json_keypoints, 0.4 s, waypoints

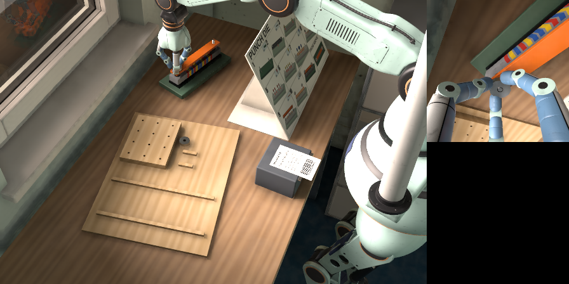R 676 101 88, 0 0 -100, -94 -34 0, 20, tips 0 -16 145, 20 1 145, -17 6 145. Base. Camera -207 958 1149, 43 -50 -75, -75 -66 1
{"arm": {"points": [676.3, 101.3, 208.1, 694.9, 107.8, 88.0, 657.2, 94.2, 88.1], "thumb": [0.0, -16.0, 144.8], "index": [19.9, 1.0, 145.0], "middle": [-17.1, 5.9, 145.3]}, "base": [0.0, 0.0, 0.000]}

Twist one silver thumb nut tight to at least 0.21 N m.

{"arm": {"points": [676.8, 101.2, 208.4, 688.9, 106.1, 88.4, 664.8, 96.5, 88.4], "thumb": [1.0, -6.7, 140.1], "index": [-3.9, 9.7, 137.2], "middle": [-2.3, -3.9, 136.4]}, "base": [-0.2, 0.1, 0.000]}
